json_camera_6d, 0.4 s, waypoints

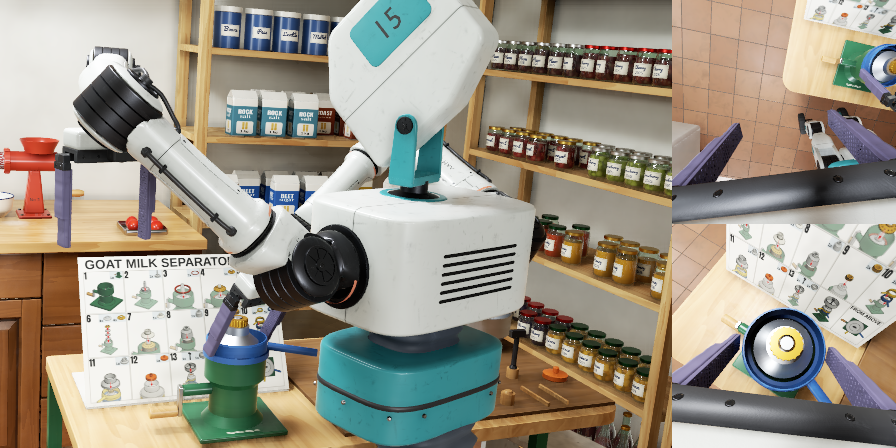R -184 220 1686, -42 77 47, 66 -9 74, 128. L -361 17 1402, -8 98 20, 72 -8 69, 128. Base. Camera 1530, 8 -98 -20
{"right": {"position": [-0.184, 0.220, 1.686], "rotation": [-0.619, -0.628, 0.472, 0.662, -0.093, 0.744], "gripper": 0.128}, "left": {"position": [-0.361, 0.017, 1.402], "rotation": [-0.686, -0.199, 0.700, 0.723, -0.078, 0.687], "gripper": 0.128}, "base": [0.000, 0.000, 0.000]}

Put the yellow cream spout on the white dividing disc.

{"right": {"position": [-0.182, 0.206, 1.684], "rotation": [-0.618, -0.628, 0.472, 0.662, -0.093, 0.743], "gripper": 0.128}, "left": {"position": [-0.361, 0.017, 1.402], "rotation": [-0.686, -0.199, 0.700, 0.723, -0.078, 0.687], "gripper": 0.128}, "base": [0.000, 0.000, 0.000]}
